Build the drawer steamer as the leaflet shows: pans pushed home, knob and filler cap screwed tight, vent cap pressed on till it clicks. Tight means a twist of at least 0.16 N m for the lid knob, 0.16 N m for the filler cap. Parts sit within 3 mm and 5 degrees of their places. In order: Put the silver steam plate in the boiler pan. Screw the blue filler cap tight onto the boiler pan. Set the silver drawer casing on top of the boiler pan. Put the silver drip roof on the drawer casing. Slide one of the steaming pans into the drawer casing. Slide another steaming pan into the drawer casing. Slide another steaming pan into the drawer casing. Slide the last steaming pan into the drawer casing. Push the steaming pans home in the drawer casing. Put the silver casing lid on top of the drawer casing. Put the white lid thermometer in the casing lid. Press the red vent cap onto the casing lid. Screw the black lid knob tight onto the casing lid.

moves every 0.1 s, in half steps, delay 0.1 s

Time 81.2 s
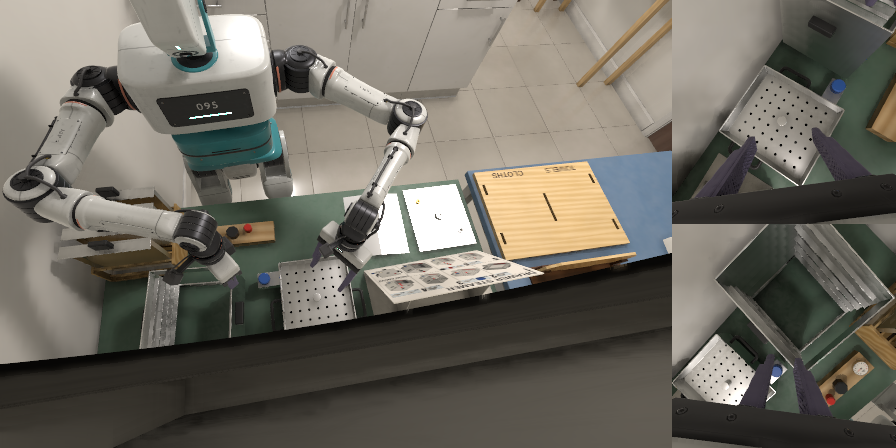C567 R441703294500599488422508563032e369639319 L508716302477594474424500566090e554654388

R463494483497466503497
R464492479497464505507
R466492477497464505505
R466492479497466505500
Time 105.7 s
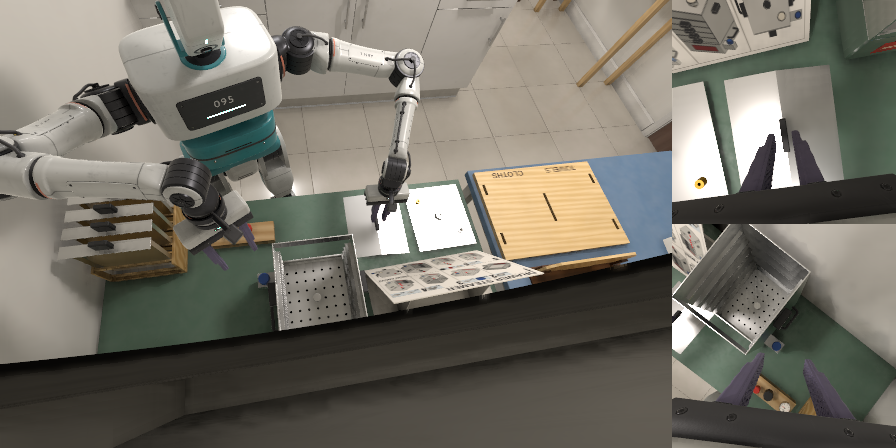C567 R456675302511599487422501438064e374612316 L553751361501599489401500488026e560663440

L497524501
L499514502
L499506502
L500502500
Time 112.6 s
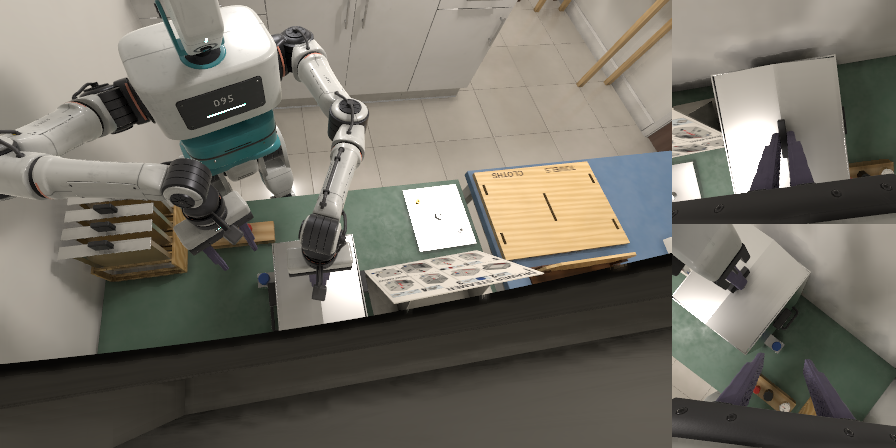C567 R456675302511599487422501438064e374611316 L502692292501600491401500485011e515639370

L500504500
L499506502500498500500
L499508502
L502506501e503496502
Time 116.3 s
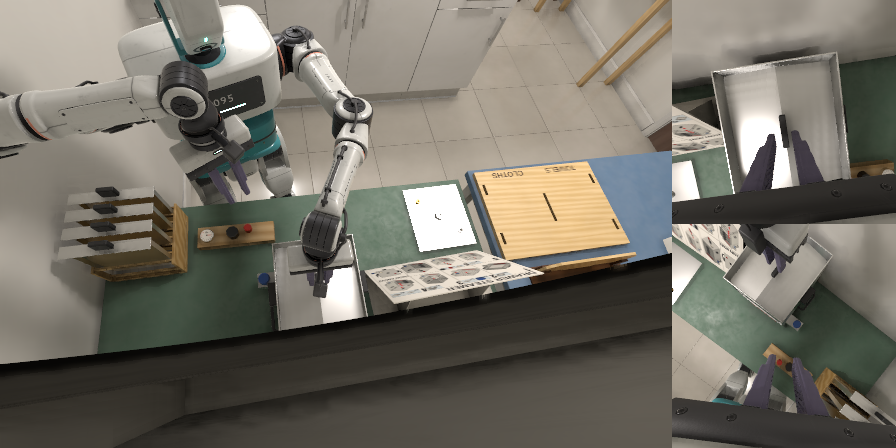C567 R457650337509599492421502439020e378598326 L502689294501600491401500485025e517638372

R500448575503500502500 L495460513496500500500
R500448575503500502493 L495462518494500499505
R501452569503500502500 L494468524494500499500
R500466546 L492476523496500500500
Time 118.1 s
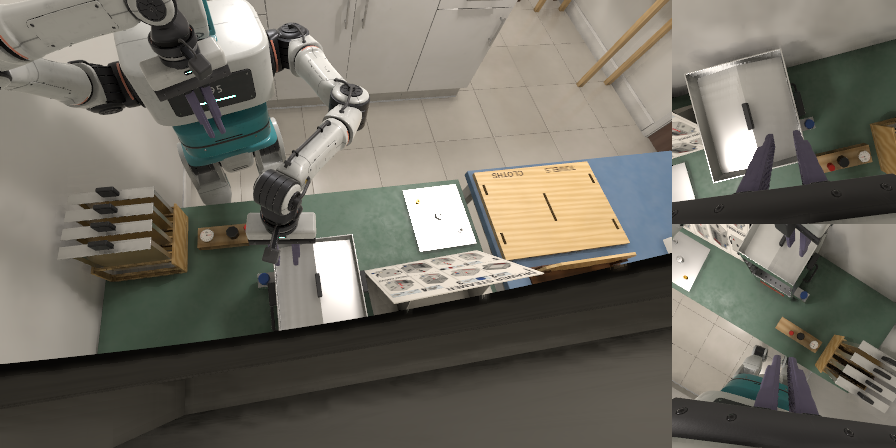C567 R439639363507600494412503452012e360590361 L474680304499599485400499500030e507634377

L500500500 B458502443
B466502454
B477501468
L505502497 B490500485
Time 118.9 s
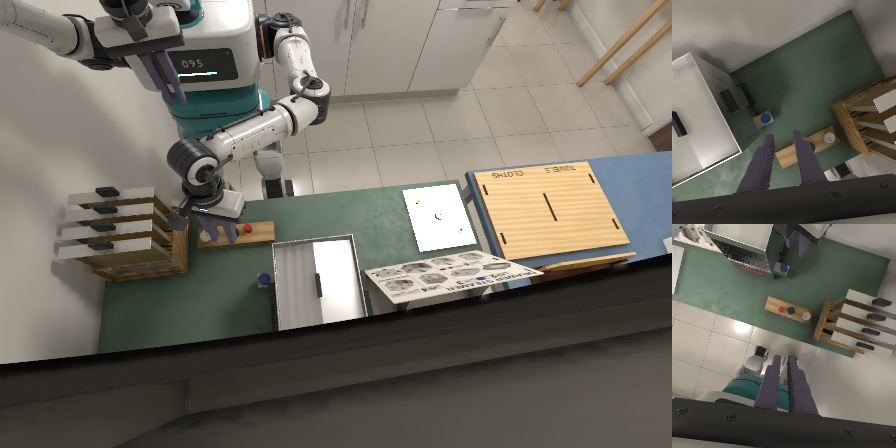C567 R422639379506600493405503468012e345590385 L446680314497599485401500517030e494634380

hold
hold
hold
hold
hold
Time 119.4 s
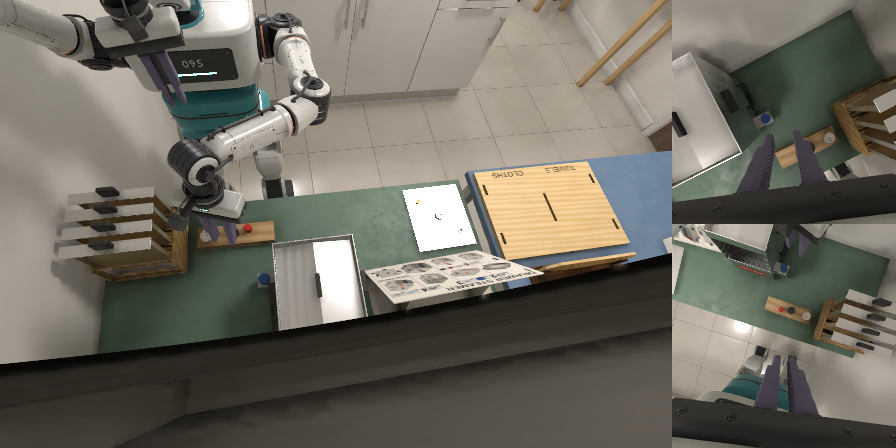C567 R422638379506600493405503468012e345590385 L445680315497599485401499517030e494634380

L496500499500498502500
L489502496497494504500
L479502494495490507500
L469502494494484511500e504496503
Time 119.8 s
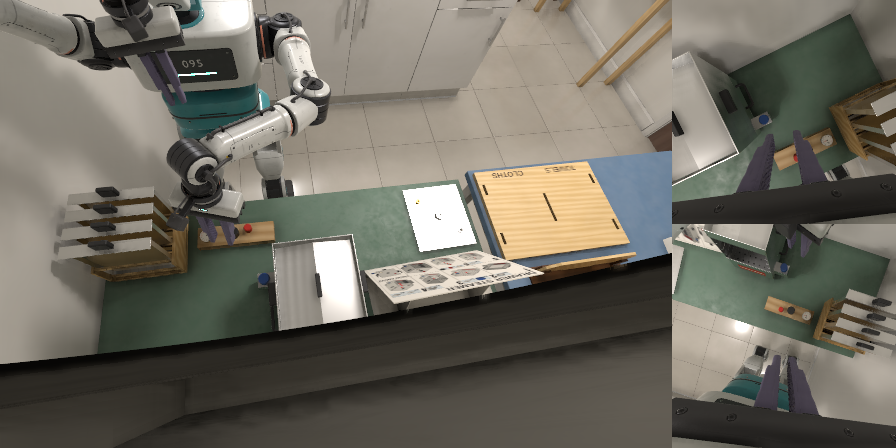C567 R422638379506600493405503468012e345590386 L443680314495598483401497513030e493634380

L460504495493480515500
L450504495492476519500e508496503
L442506495494472523500e508494503
L435504500495468530500e509496504
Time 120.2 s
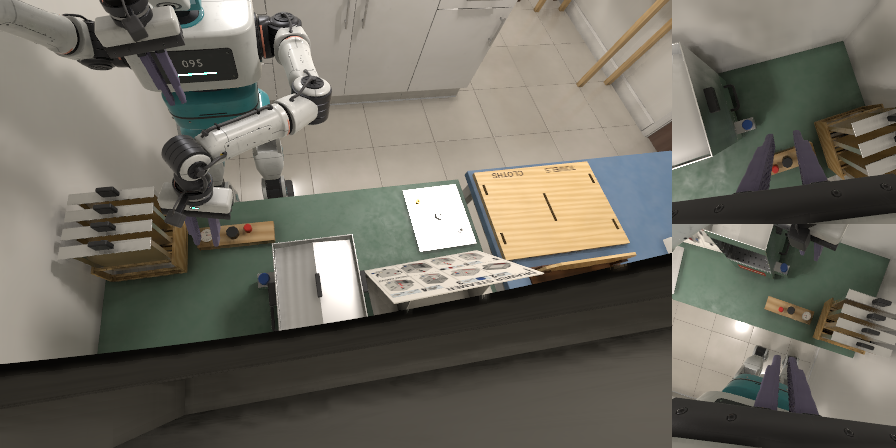C567 R422638379506600493405503468012e345590385 L432681313485596476402483495030e494633380

L428504507498466534500e511498504
L422504514501464537500e509496504
L419502520507462540500e509496504
L416502527512462543500e509498504
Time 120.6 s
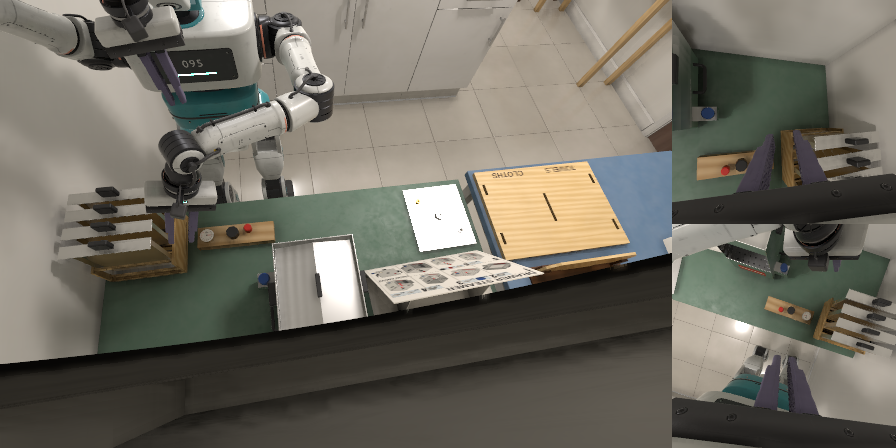C567 R422638379506600493405503468012e345590385 L415682316467590470415458468030e496632381

L416502535516462546500e511498504
L419502542522460547500e511498504
L424500549530462548500e511498504
L427498554534464547500e511498504
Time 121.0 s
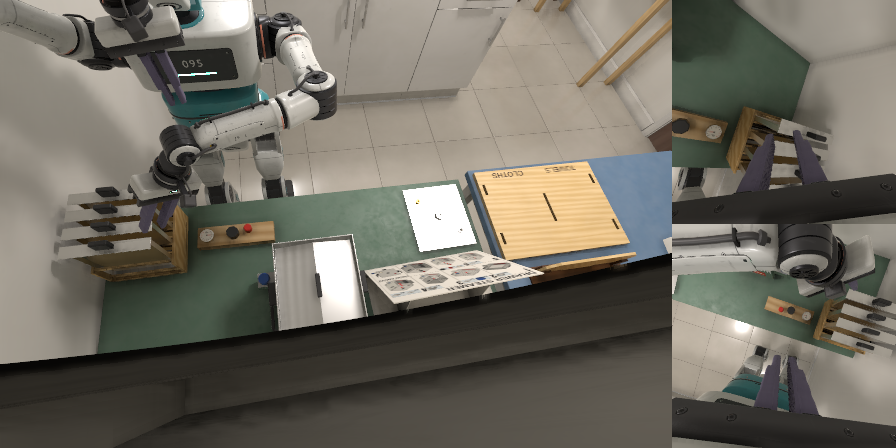C567 R422638379506600493405503468012e345590385 L396683325446579472448442438030e498631382

L435496557539464544500e509500504
L442494559541466542500e509500504
L449494558543470541500e509500504
L455494555544474537500
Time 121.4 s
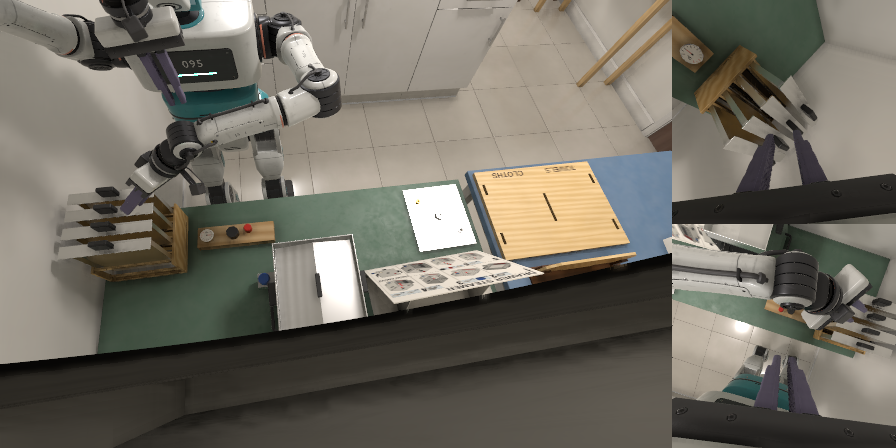C567 R422638379506600493405503468012e345590386 L382681339427565479489458410030e500630383

L464492550543476532500e508500501
L471494546540478528500
L476492540536482525500
L481494535531486520500
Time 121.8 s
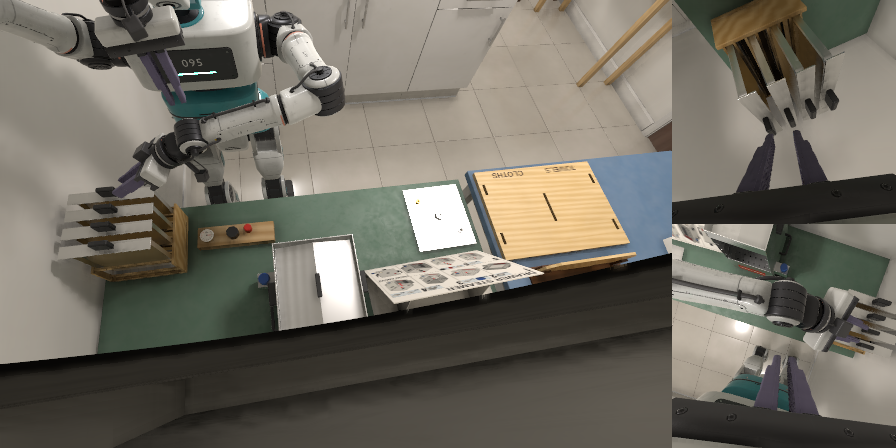C567 R422638379506600493405503468012e345590385 L376680348418556483509483402030e502630383

L487494526526488515500
L490494521518492511500
L494496513511496506500
L497500506506498503500
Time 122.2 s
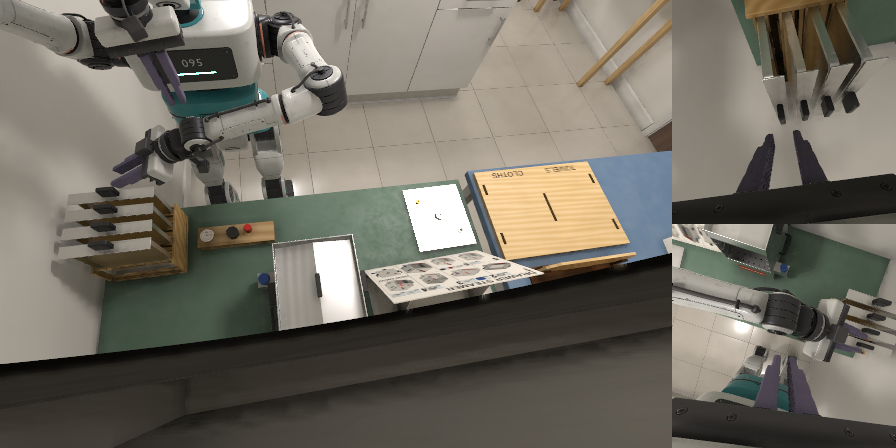C567 R422638379506600493405503468012e345590385 L374679353415550486516500401030e502630384

hold
hold
hold
hold
Le505520497
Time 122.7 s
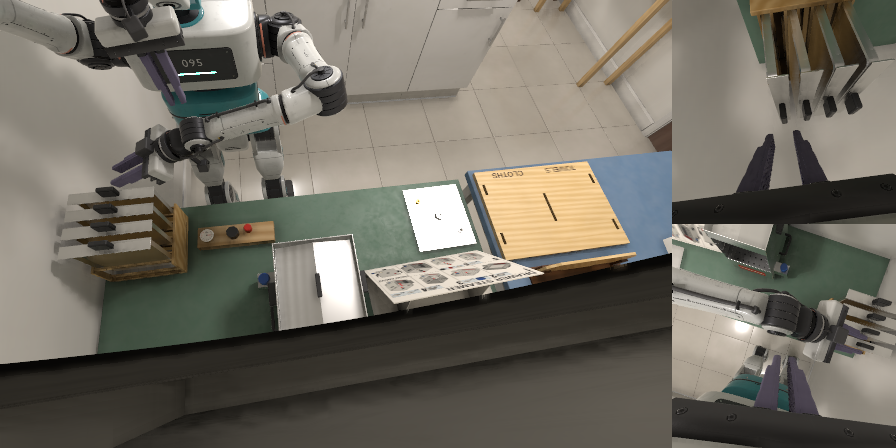C567 R422638379506600493405503468012e345590385 L374679353415550486516500401030e502630384

Le507532495
hold
hold
hold
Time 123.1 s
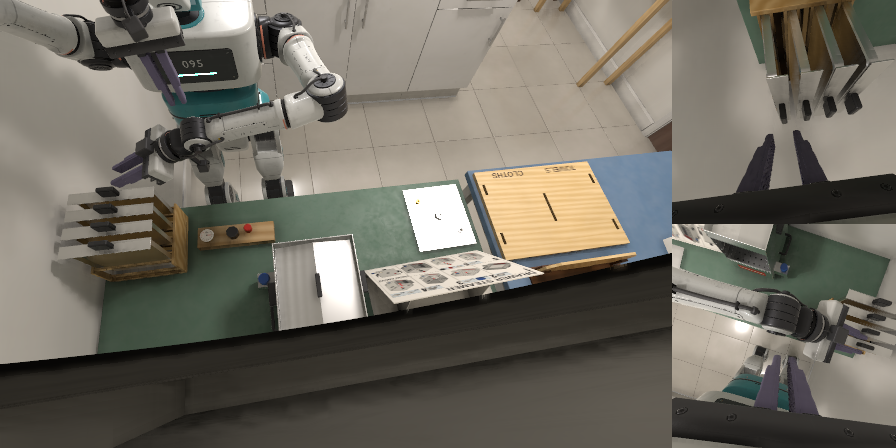C567 R422638379506600493405503468012e345590386 L374679353415550486516500401030e503634383

L496504499500500500504
L492510499e491496496
L487518496e483490495
L481524494500500500495e475488493
L475532493e467492492
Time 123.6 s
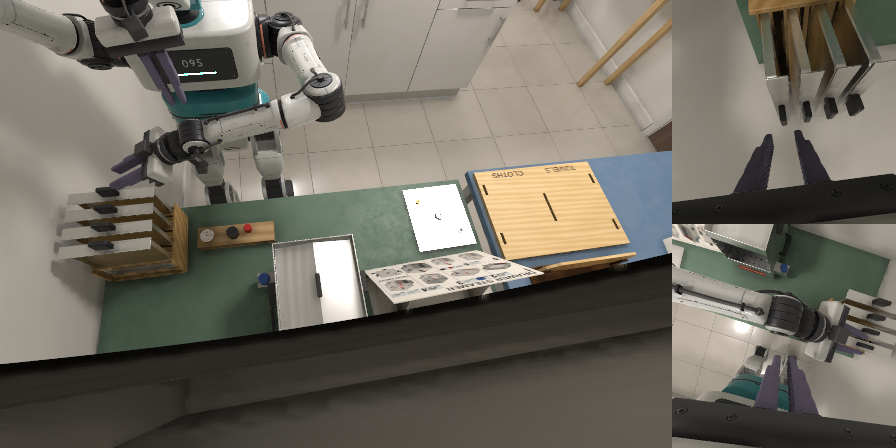C567 R422638379506600493405503468012e345590385 L372682352415550486516500401034e499633382

L471536493500500500494e461494491
L471536493500500500504e459496488
L473534493
L475532493e463500491
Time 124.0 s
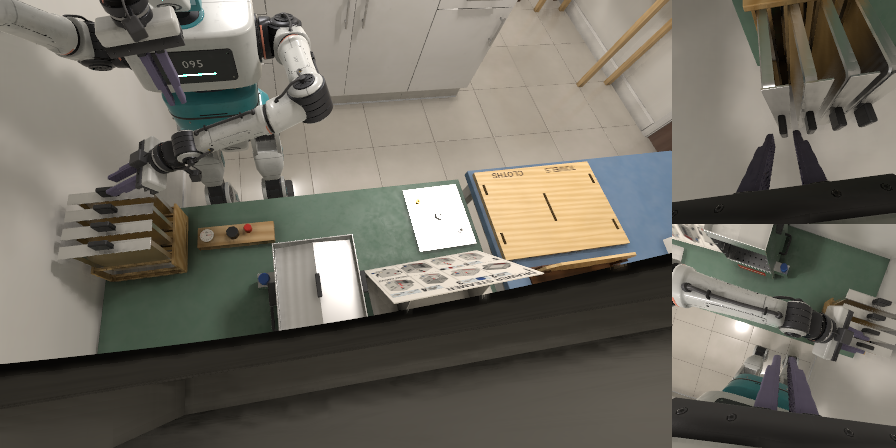C567 R422638379506600493405503468012e345590385 L365689350415550486516500401028e491633379

L476528496
L485518495498500500500
L492510499e486498499
L496504499
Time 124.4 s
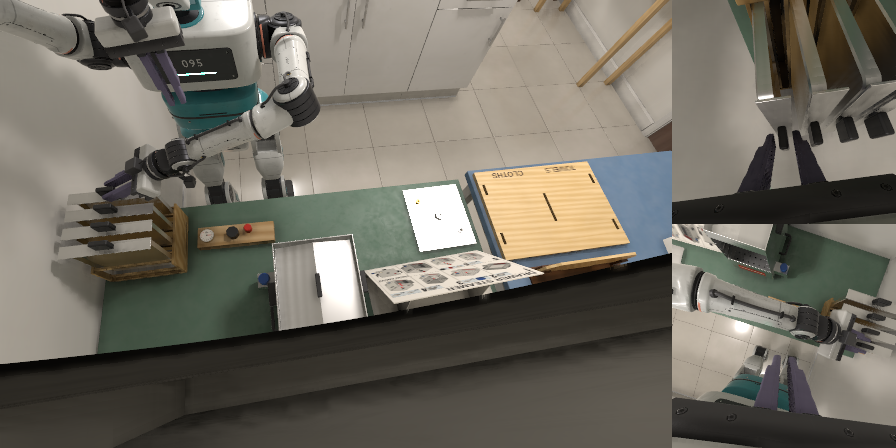C567 R421638379506600493405503468012e345590386 L361695349415550486516500401028e486633378

hold
hold
hold
L500500500500500500471
hold
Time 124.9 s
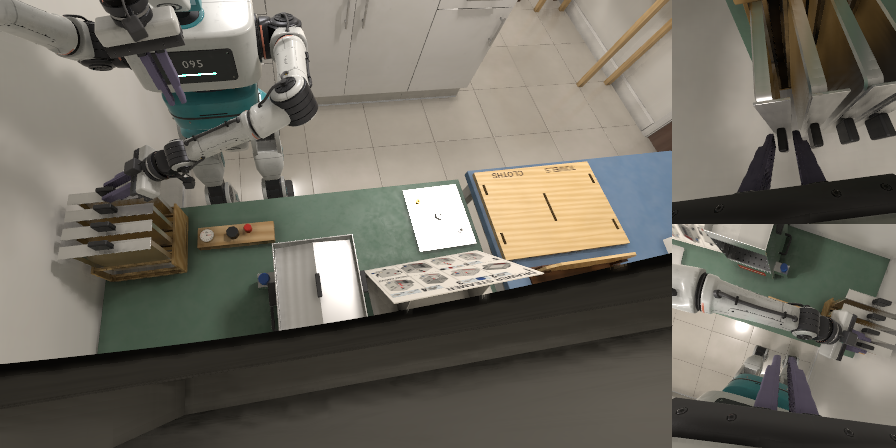C567 R422638379506600493405503468012e345591386 L361695349415550486516500401028e485633378

hold
hold
hold
hold
hold
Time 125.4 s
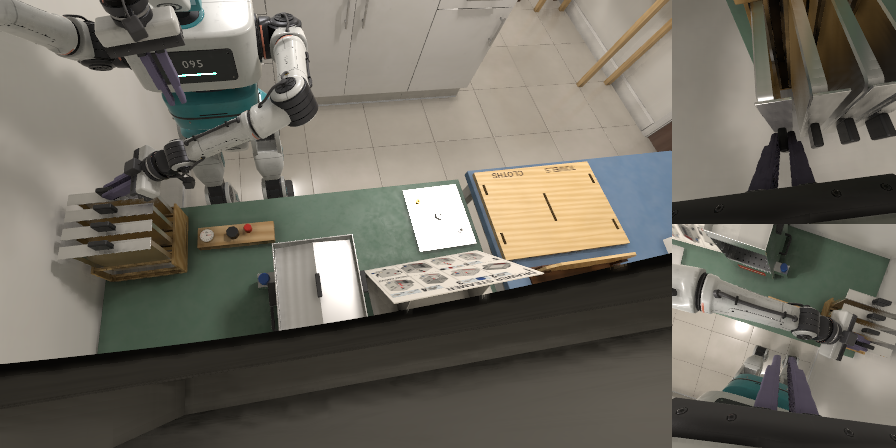C567 R422638379506600493405503468012e345591386 L361695350415550486516500401013e485633378

hold
L500500498
hold
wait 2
L500486500
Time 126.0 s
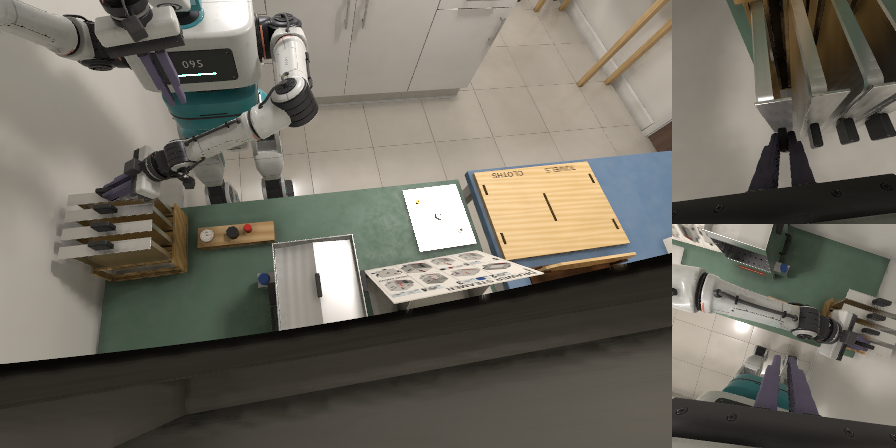C567 R422638379506600493405503468012e345591386 L361695349415550486516500401013e486634378

L500468500e499470508
L498442500
L500424500
L500414502
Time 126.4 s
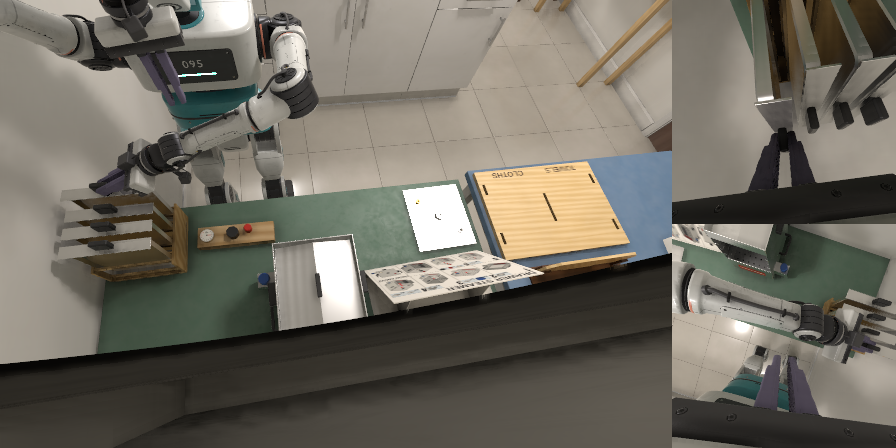C567 R422638379506600493405503468012e345591386 L361684349415551486516500401013e486626381

L504418503
L524442504
L546472506
L565492510
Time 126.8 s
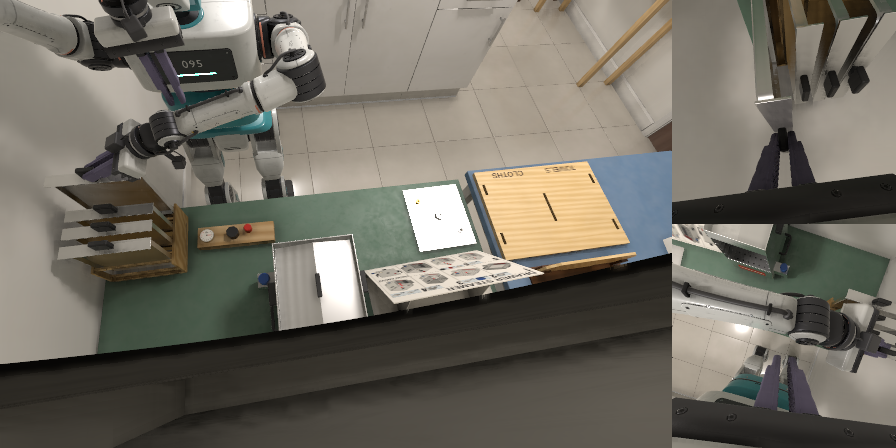C567 R421638379506600493405503468012e345591386 L365671351414549486516500401013e493621384

L576502516
L580506519499502496500
L580508519
L580508521499500496500e566502537
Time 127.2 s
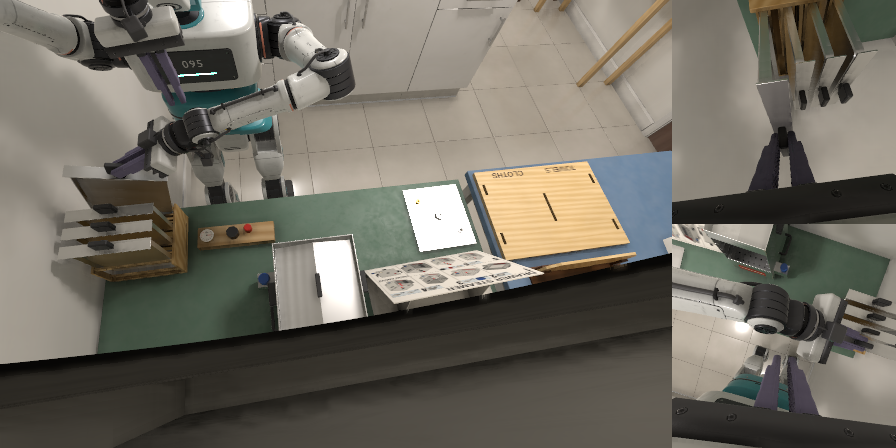C567 R421638379506600493405503468012e345591386 L382672354414549486516499401013e510624390

L579510523
L582510521
L586512518501500496500
L586512520
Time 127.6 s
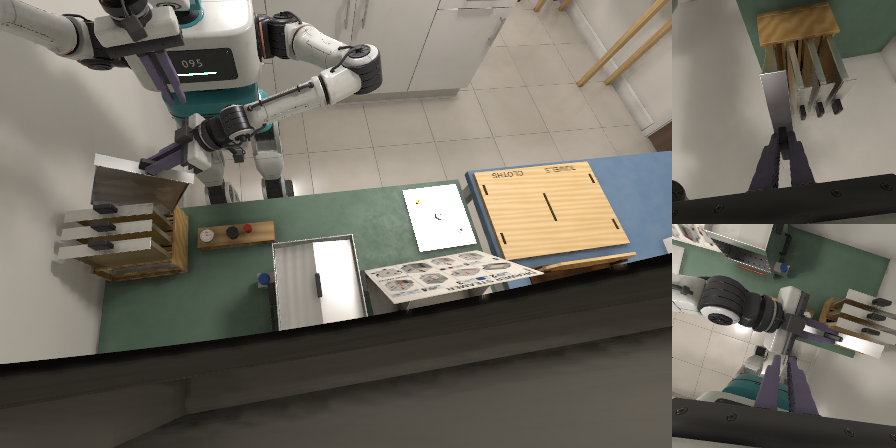C567 R421639379506600493405503468012e345590385 L401674358414549484517497401013e526628400

L582508521499502496500
L578510520493502495500
L572514517487500496500
L560520515481500494500
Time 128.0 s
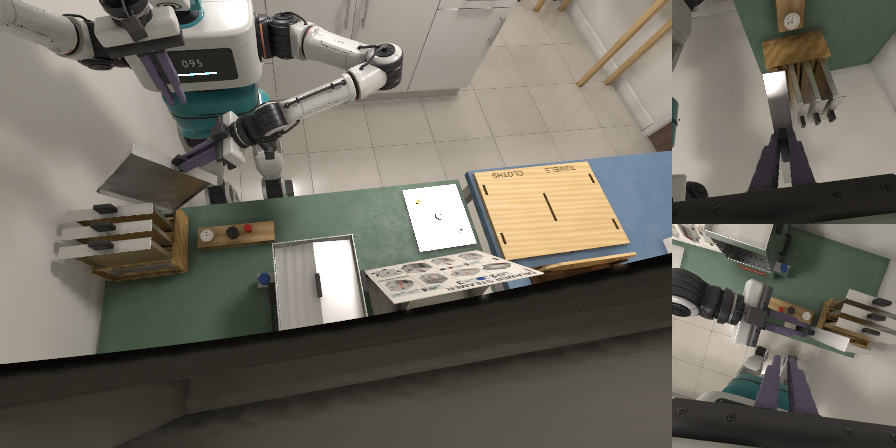C567 R422638379506600493405503468012e345590385 L420677363415548480516488402014e540637414

L547522511479500492500
L529516507485500495500
L515506505490500500500
hold
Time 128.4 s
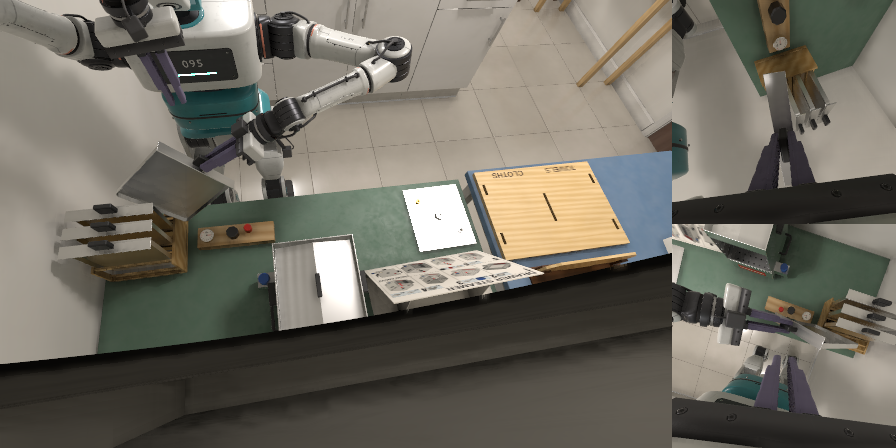C567 R422638379506600493405503468012e345590385 L426680365417550475516478404014e545639422

L502498500497502504500
hold
hold
L506498501500498500500
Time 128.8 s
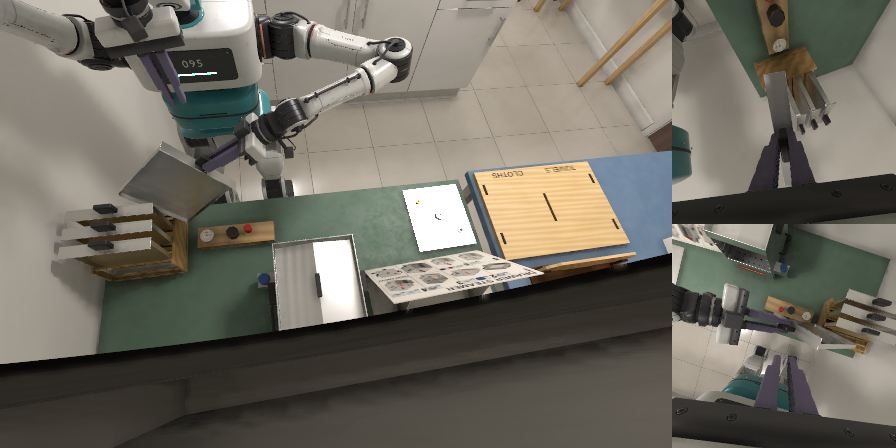C567 R422638379506600493405503468012e345590386 L426681365417550476515477404013e545640423

L514500503503498496500
L528502505506498491500
L539502507507498485500
L548500507508496481500
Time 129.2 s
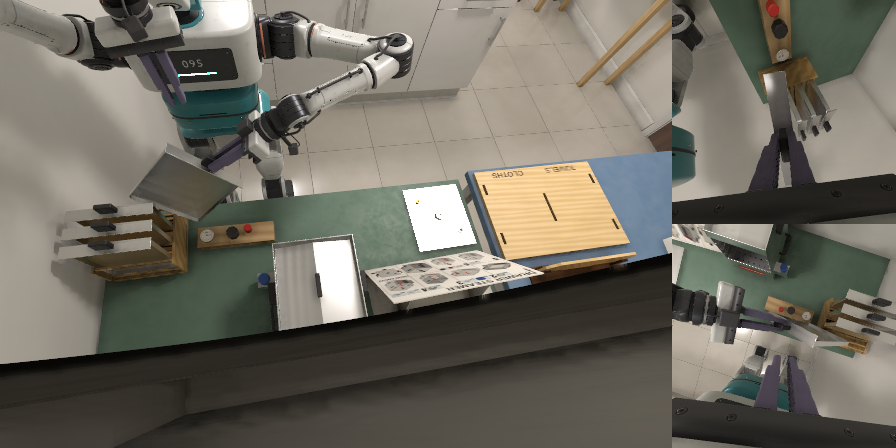C567 R422638379506600493405503468012e345590386 L432681366422558477514480403013e546637426

L550500505510496479500
L552502507510496477500e497474514
L551504509510496477500
L553504510508498479500
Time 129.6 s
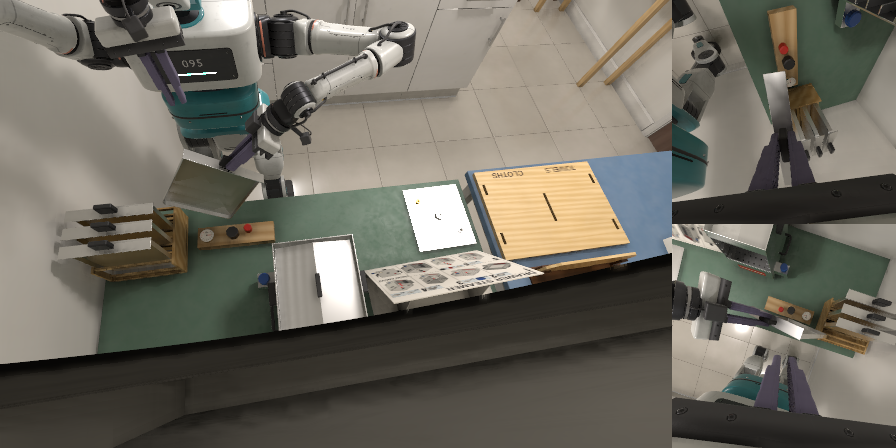C567 R422638379506600493405503468012e345590385 L444682367436574480514486402013e546632429

L555502510508498479500
L555500508510496477500
L554502506510496477500
L552502507508498477500
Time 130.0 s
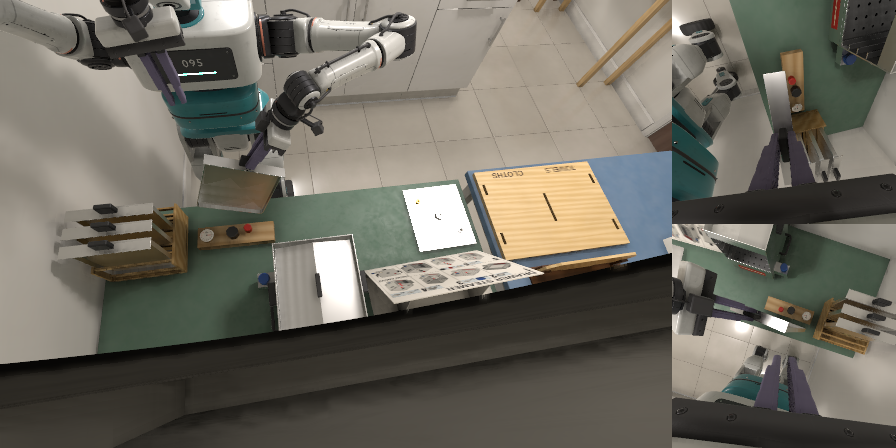C567 R422638379506600493405503468012e345590385 L456683369451586485514491401013e545629430

L553500508508498477500
L555500508510496477500e492478501
L555502510510496479500
L551502509510496479500
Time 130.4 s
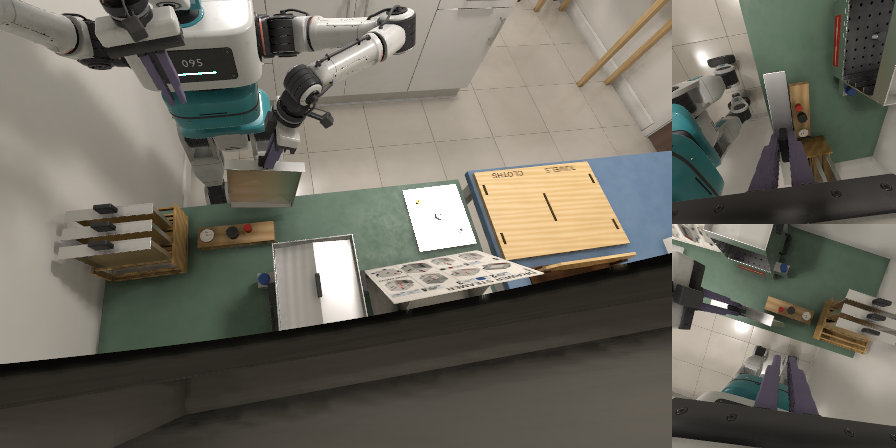C567 R422638379506600493405503468012e345590385 L469684371468594491514496401013e544625430

L548506507508496479500
L538518505507498483500
L528532503504500489500
L516544503503500494500
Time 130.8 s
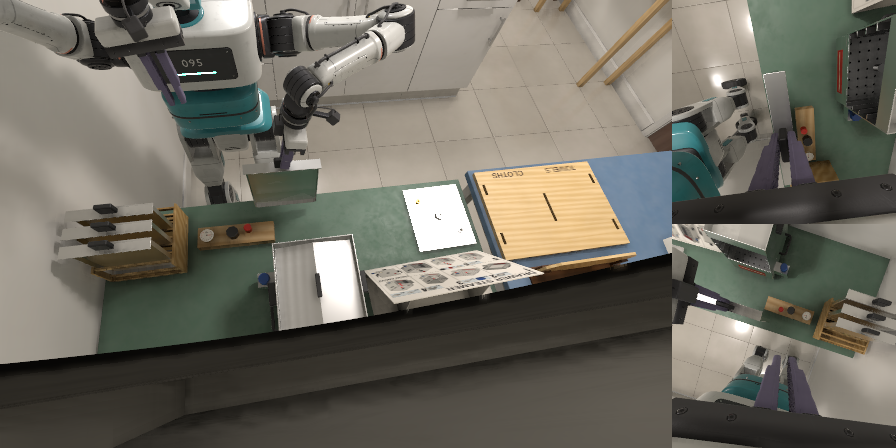C567 R422638379506600493405503468012e345590385 L477688372482598496516499401013e543624429

L504550501502500498500
L500540500
L500524500
L500510502
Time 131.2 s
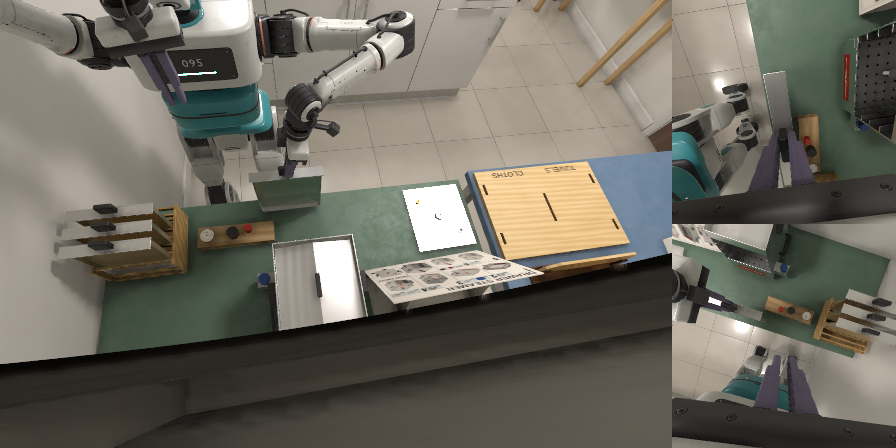C567 R422638379506600493405503468012e345590385 L478697372483598497516500401013e544627427

hold
hold
hold
L500498500500500498500
hold
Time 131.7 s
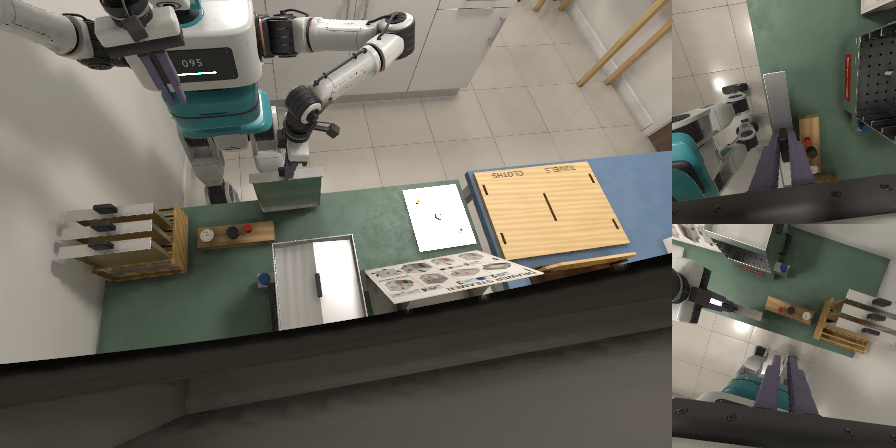C567 R422638379506600493405503468012e345590385 L478698373483599497516500401013e544627427

L500500500
L500504500
L500506500
L500506500e498496502
